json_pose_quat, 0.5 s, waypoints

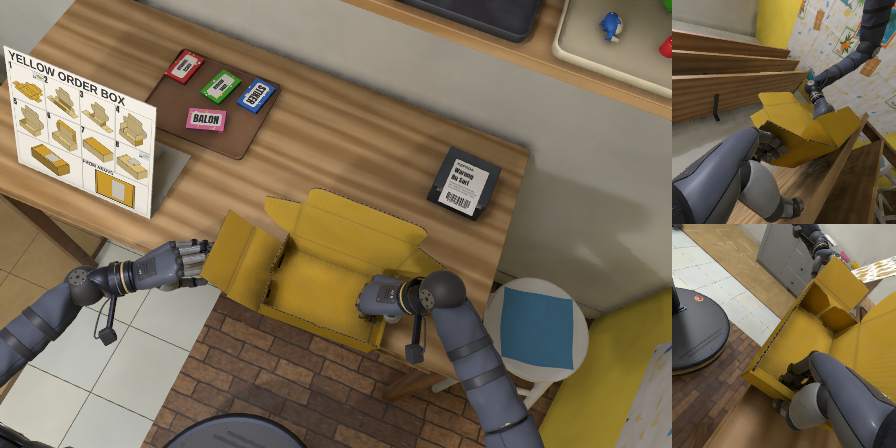R 499 -142 829, 2 -18 -98, -7 98 -18, 4, tips 16 37 123, 22 56 124, 5 57 122, -12 59 120, -27 59 108. L 442 189 857, 47 -65 -59, -35 48 -80, 63, tips 15 -8 124, 21 -86 125, 4 -86 125, -12 -87 122, -27 -89 109. Base. Camera 223 -83 1812, 40 9 -91, 38 -92 8
{"right": {"position": [0.499, -0.142, 0.829], "rotation": [0.006, -0.034, 0.995, -0.091], "gripper": 0.004, "thumb": [0.016, 0.037, 0.123], "index": [0.022, 0.056, 0.124], "middle": [0.005, 0.057, 0.122], "ring": [-0.012, 0.059, 0.120], "little": [-0.027, 0.059, 0.108]}, "left": {"position": [0.442, 0.189, 0.857], "rotation": [0.138, -0.276, 0.849, -0.429], "gripper": 0.063, "thumb": [0.015, -0.008, 0.124], "index": [0.021, -0.086, 0.125], "middle": [0.004, -0.086, 0.125], "ring": [-0.012, -0.087, 0.122], "little": [-0.027, -0.089, 0.109]}, "base": [0.000, 0.000, 0.000]}

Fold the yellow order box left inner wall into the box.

{"right": {"position": [0.502, -0.141, 0.818], "rotation": [0.004, -0.034, 0.986, -0.166], "gripper": 0.000, "thumb": [0.020, 0.071, 0.105], "index": [0.020, 0.040, 0.117], "middle": [0.005, 0.052, 0.121], "ring": [-0.012, 0.060, 0.120], "little": [-0.027, 0.059, 0.109]}, "left": {"position": [0.442, 0.193, 0.854], "rotation": [0.145, -0.289, 0.847, -0.422], "index": [0.021, -0.087, 0.125], "ring": [-0.012, -0.086, 0.122], "little": [-0.027, -0.088, 0.109]}}
